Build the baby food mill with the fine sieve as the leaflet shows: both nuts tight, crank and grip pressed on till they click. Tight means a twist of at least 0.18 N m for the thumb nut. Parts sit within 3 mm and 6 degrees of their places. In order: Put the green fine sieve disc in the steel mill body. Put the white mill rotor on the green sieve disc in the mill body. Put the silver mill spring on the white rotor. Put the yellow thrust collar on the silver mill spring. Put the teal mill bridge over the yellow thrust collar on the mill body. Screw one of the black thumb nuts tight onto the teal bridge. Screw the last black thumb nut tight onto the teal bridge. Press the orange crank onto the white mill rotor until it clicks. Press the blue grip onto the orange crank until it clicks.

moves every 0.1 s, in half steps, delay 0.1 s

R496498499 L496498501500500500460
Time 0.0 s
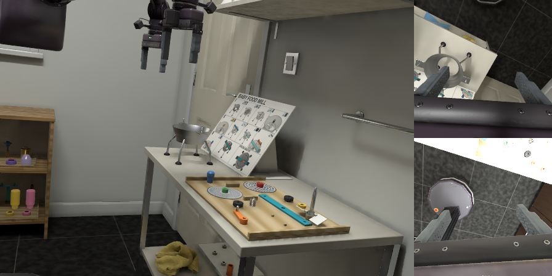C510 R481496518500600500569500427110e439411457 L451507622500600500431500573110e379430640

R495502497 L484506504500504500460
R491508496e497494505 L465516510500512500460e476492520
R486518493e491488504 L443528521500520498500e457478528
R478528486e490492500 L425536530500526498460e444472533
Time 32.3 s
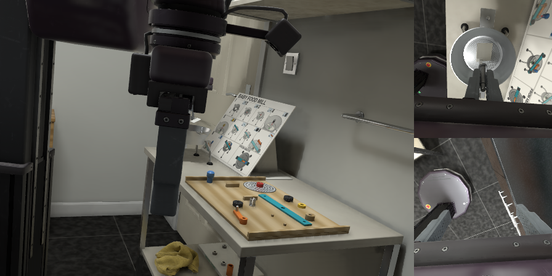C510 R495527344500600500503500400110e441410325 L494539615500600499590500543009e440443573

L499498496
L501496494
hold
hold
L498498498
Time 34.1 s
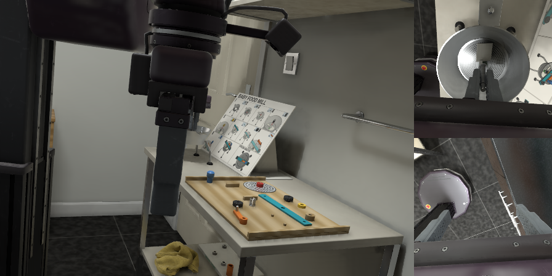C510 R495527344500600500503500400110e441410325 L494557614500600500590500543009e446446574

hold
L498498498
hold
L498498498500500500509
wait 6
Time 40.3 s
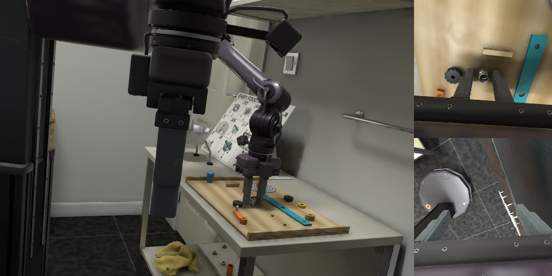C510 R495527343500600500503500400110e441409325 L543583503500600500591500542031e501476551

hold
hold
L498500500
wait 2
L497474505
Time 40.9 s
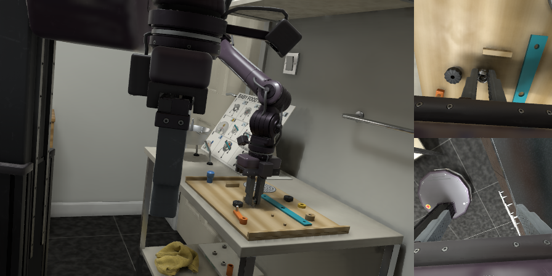C510 R495527343500600500503500400110e441409325 L543583503500600500591500542016e501476551

L493450514498500498500
L481444543
L468450573
L461458587
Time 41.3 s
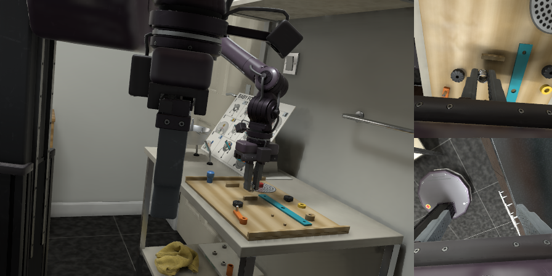C510 R495527343500600500503500400110e441409325 L541573509501600500591499542016e497472557

L459464591
L459466591
L461466591
L461464591
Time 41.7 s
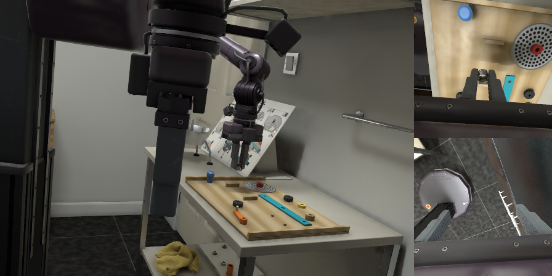C510 R495527343500600500503500400110e441409325 L532565529501600499591500542016e481463568

L459464591
L460466593
L459466591
L459464591
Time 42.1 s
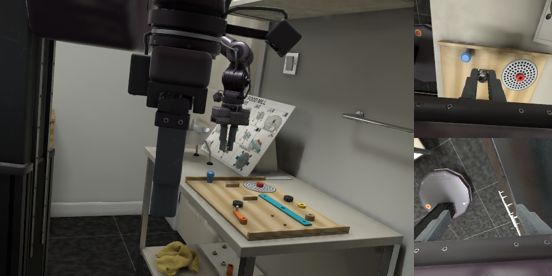C510 R495527343500600500503500400110e441409325 L523557550501600499591500542016e463454573

L459466591
L459466591
L459464591e449486500
L459464591
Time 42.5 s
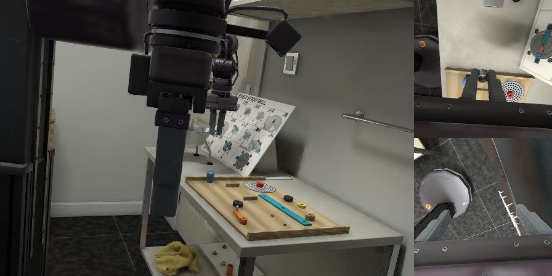C510 R495527343500600500503500400110e441409325 L514549570501600499591500542016e449447574

L461466591
L458472592
L458478594
L460484593
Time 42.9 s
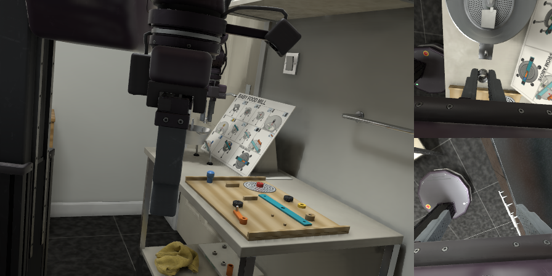C510 R495527344500600500503500400110e441409325 L505543591501600499591500542016e440445573

L461488589
L465492578
L472494564
L480494546
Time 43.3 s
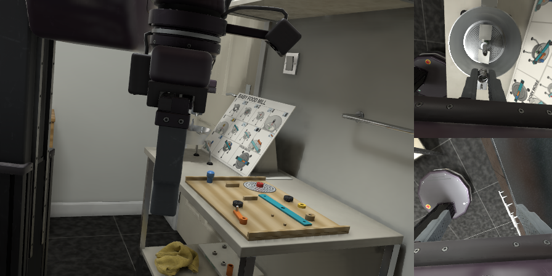C510 R495527344500600500503500400110e441409325 L496541610501600499591500542016e439443572

L486494530
L491496514
hold
hold
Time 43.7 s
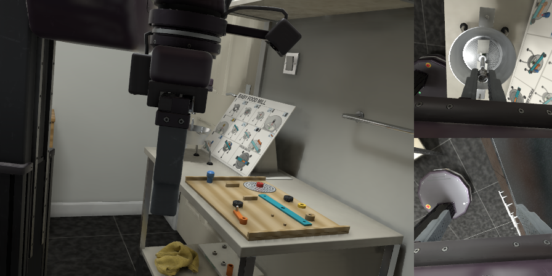C510 R495527344500600500503500400110e441409325 L494540615501600499591500542016e440443573

hold
hold
hold
L499498494
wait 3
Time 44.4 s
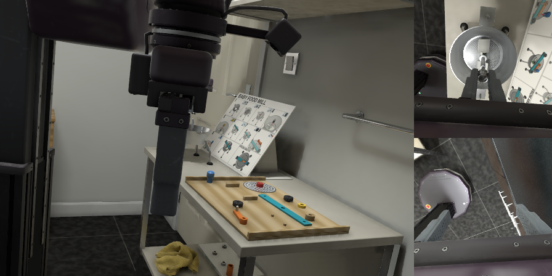C510 R495527344500600500503500400110e441409325 L494540615500600499591500542016e440443573

L499512496
L501528496502500502500
L499536496
L499538496
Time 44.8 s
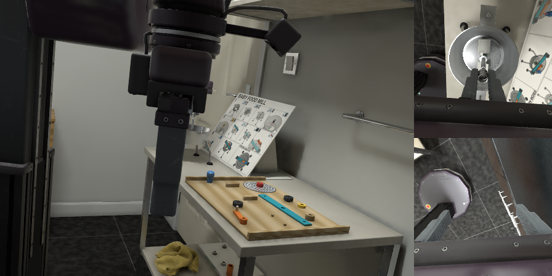C510 R495527344500600500503500400110e441409325 L494544615500600500591500542016e441444573

L500538498
L498538498
L498538498
L498536498
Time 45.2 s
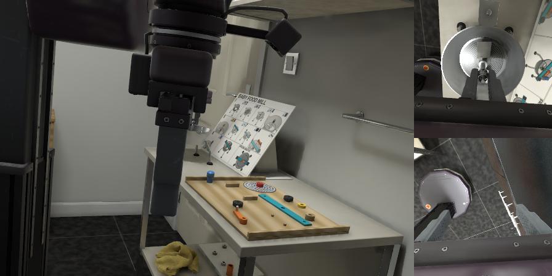C510 R495527344500600500503500400110e441409325 L494553614499600500591500542016e445446574

L500530498
L498522498
L498512498
hold
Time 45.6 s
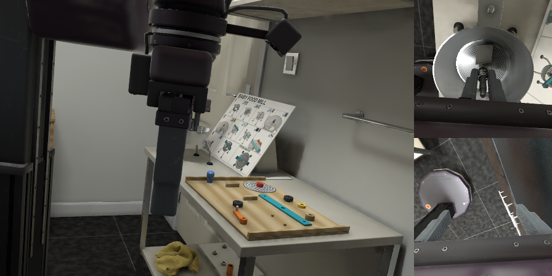C510 R495527344500600500503500400110e441409325 L494560615500600500591500542016e448447574

hold
hold
L500498498500500500515
L500498498500500500510
hold
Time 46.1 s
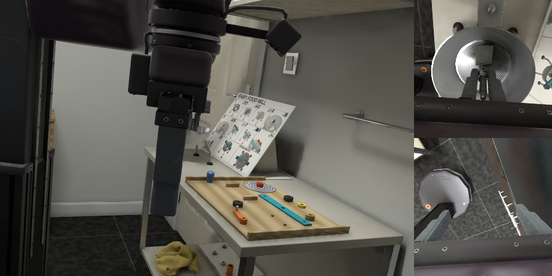C510 R495527344500600500503500400110e441409325 L494561614500600500591500542016e448448574

hold
hold
hold
L498484498
L498460498500500498500
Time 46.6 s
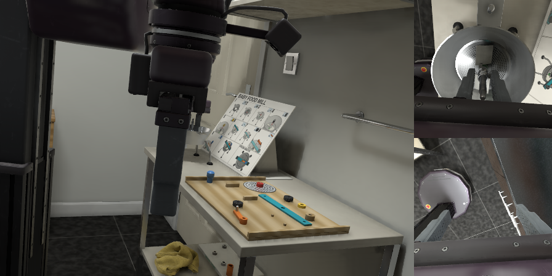C510 R495527344500600500503500400110e441409325 L494560614500600500591500542026e448448574

L501432494e465490498
L502410491
L517418474498500500511
L537448448
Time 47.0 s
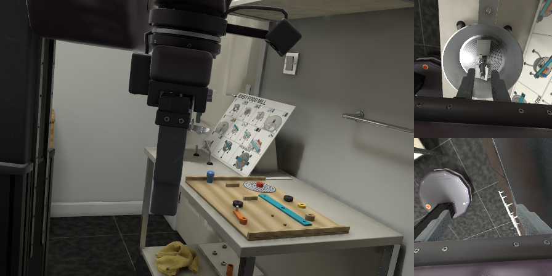C510 R495527344500600500503500400110e441409325 L495550614501600500591499542026e441445573

L557480427
L564504420
L564516420
L562520420
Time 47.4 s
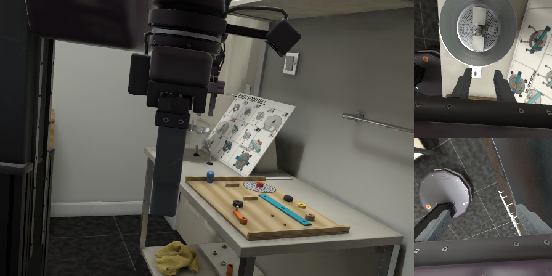C510 R495527344500600500503500400110e441409325 L506541600500600500591500542037e443445573

L560524421
L559526419
L560528421
L562528422
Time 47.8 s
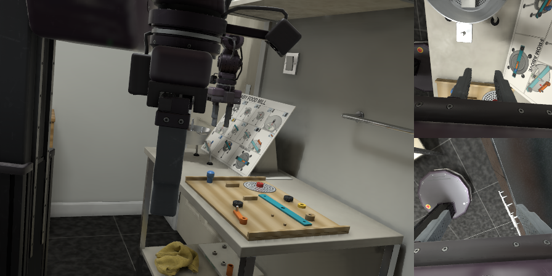C510 R495527344500600500503500400110e441409325 L519546585500600499590500543037e453449574

L562528420
L562528420
L560528423
L560528423
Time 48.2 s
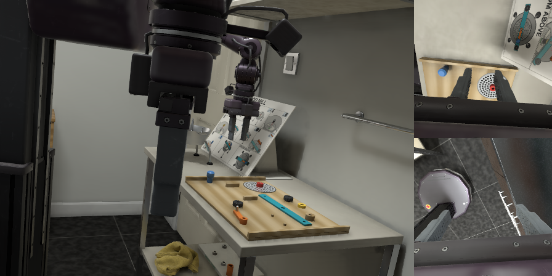C510 R495527344500600500503500400110e441409325 L535553565500600499591500543037e468455573

L560528421
L560528421e576526466
L560530423e577524460
L563528424
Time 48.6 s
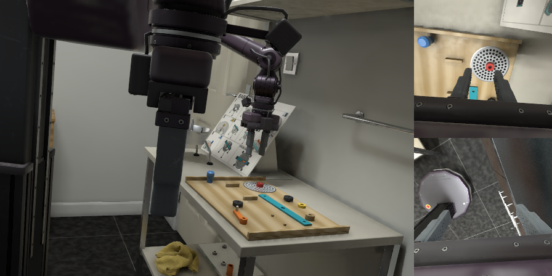C510 R495527343500600500503500400110e441409325 L549560548500600499590500543037e484461567

L560528423
L560528421
L560528423
L559528425
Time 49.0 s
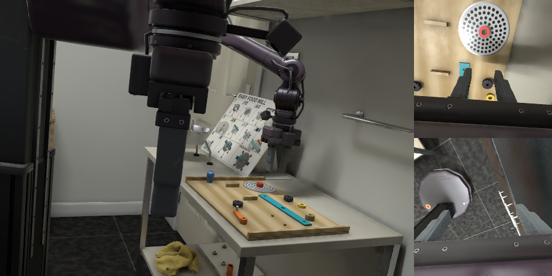C510 R495527343500600500503500400110e441409325 L564567531500600499591500543037e501468555

L552524433
L544520443
L535514455
L523510468
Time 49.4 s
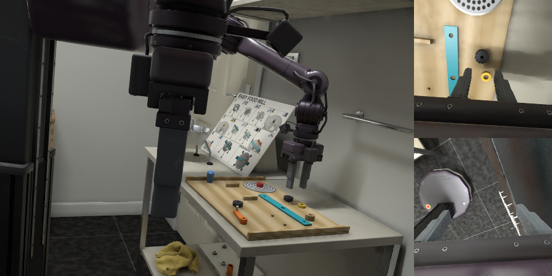C510 R495527343500600500503500400110e441409325 L576573516500600499591500542037e513473540

L512506483
hold
hold
L498498502
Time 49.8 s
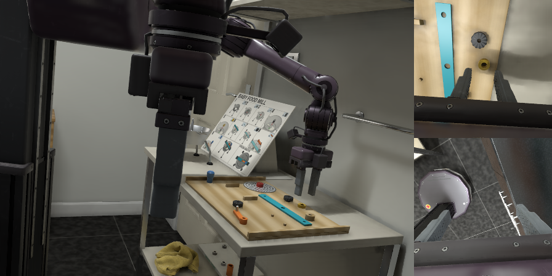C510 R495527343500600500503500400110e440409325 L580575511500600499591500542037e516474534

hold
hold
hold
hold
L497498505
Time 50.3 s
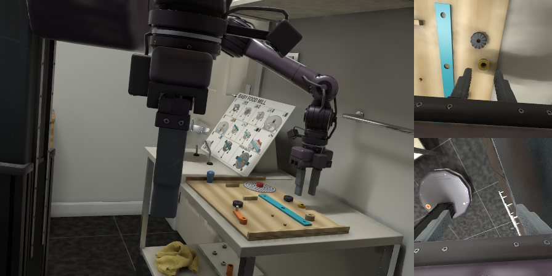C510 R495527343500600500503500400110e441409325 L580575511500600499591500542037e516474534

hold
hold
hold
L497520503
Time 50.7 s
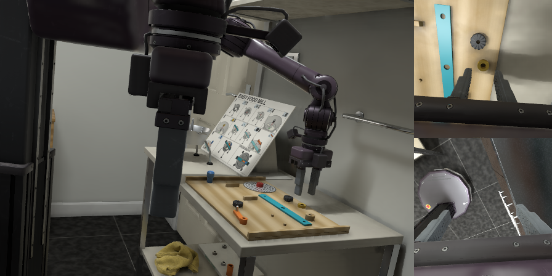C510 R495527343500600500503500400110e441409325 L580575512500600499591500542037e516474534

L497538505502500500500
L497542503
L498534500
L496518501
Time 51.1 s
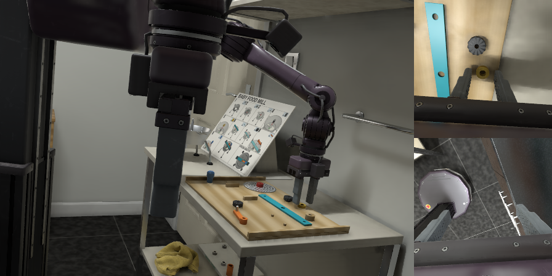C510 R495527343500600500503500400110e441409325 L580582512500600500591500542037e517477530

L496504501
hold
L498498500500500500481
hold
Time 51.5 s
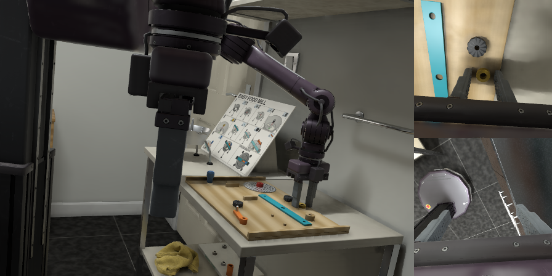C510 R495527343500600500503500400110e440409325 L580584512500600500591500542037e517478529

hold
hold
hold
hold
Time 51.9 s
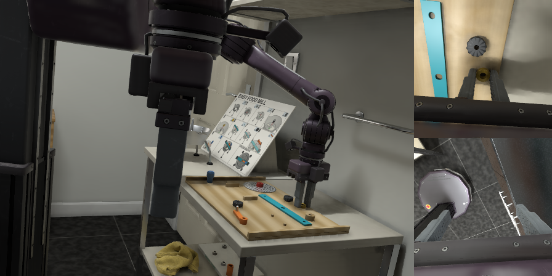C510 R495527343500600500503500400110e441409325 L580584512500600500591500542022e517478529

hold
L496498501500500500495
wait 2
L495474505
L489450513498500498500
L471442535
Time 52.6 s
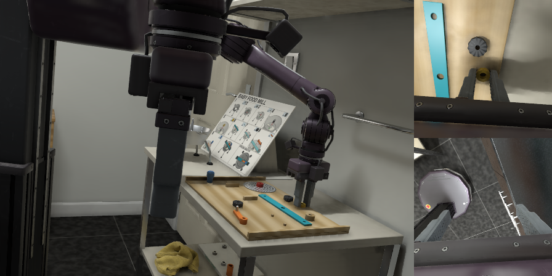C510 R495527343500600500503500400110e440409325 L580582512500600501591500542022e517477530

L452446558e465468578
L441456573e451464581
L434466579
L434470579
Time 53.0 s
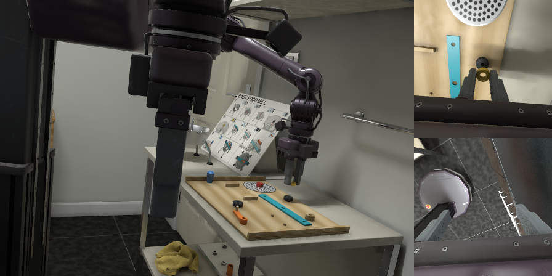C510 R495527343500600500503500400110e440409325 L571570523501600500591499542022e507470548

L436472578
L435472576
L434470577
L434470579
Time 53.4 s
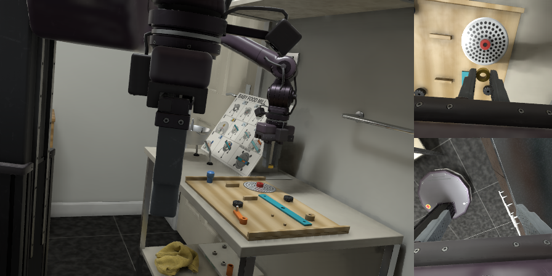C510 R495527343500600500503500400110e441409325 L556564541501600500591499542022e492464563

L434470579
L436470578
L436470578
L435470576
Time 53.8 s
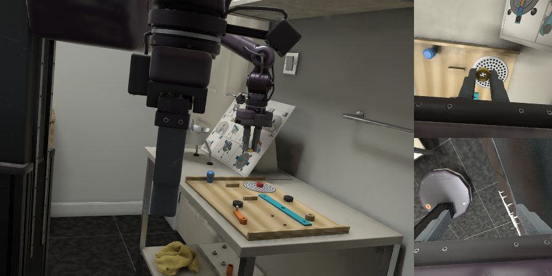C510 R495527343500600500503500400110e441409325 L542557558501600500591499542022e475458571

L435470576
L434470577
L434470577
L435470576
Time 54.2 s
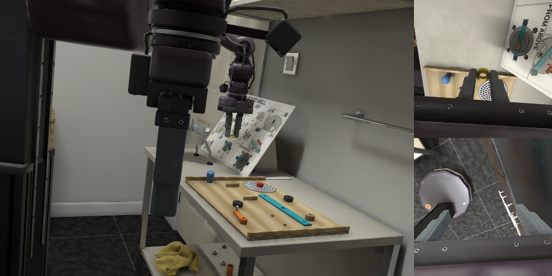C510 R495527344500600500503500400110e441409325 L527551575501600499591500542022e459452574

L436470578
L436472578
L434476579e458488497
L435482576e466492495
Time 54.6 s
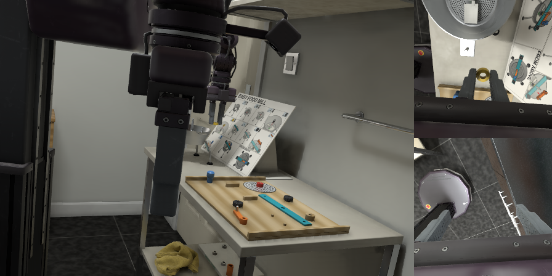C510 R495527344500600500503500400110e441409325 L513545593501600499591500542022e447446574

L437486574e472490496
L445488564e485496497
L455490553e491498498
L466492539
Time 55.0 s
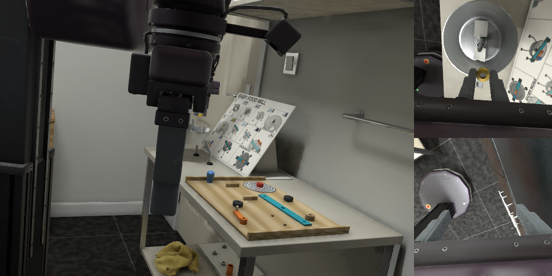C510 R495527344500600500503500400110e441409325 L499541609501600499591500542022e441445573

L477494524
L488496511
hold
hold
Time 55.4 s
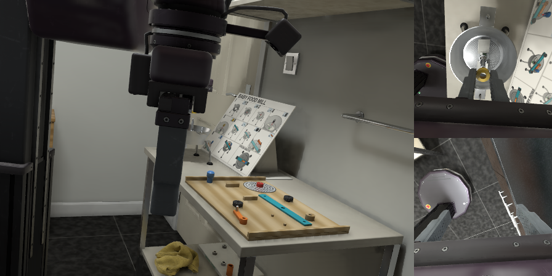C510 R495527344500600500503500400110e441409325 L494541615501600499591500543022e440444573

hold
hold
hold
L499498496
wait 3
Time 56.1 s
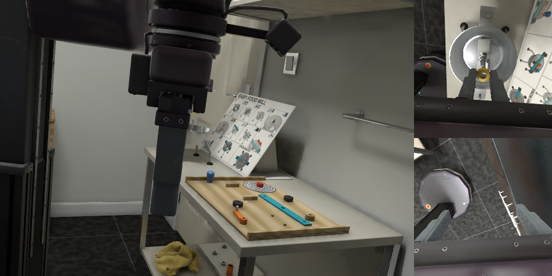C510 R495527344500600500503500400110e441409325 L494541615501600499591500542022e440444573

L499512496
L499530494502500502500
L499538494
L499538496
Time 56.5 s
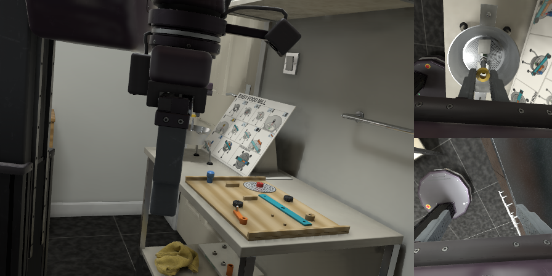C510 R495527344500600500503500400110e441409325 L494544614500600500591500543022e441445573

L500538498
L500536498
L498532498
L498524498
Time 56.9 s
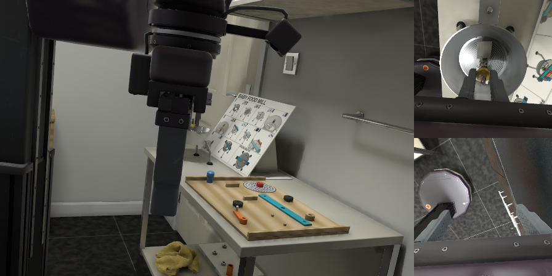C510 R495527344500600500503500400110e441409325 L495554614500600500591500542022e444446573

L498512498
hold
hold
hold
